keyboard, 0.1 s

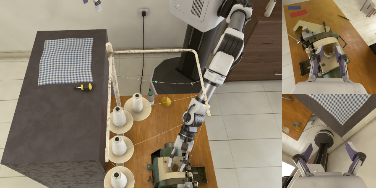R -237 726 937, 7 100 -6, -70 9 71, 96. L 149 1001 252, -30 62 -73, -92 0 39, 38. Camera 1196, 0 85 52, 100 0 0

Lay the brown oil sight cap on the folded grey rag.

L> a1 q4 x38
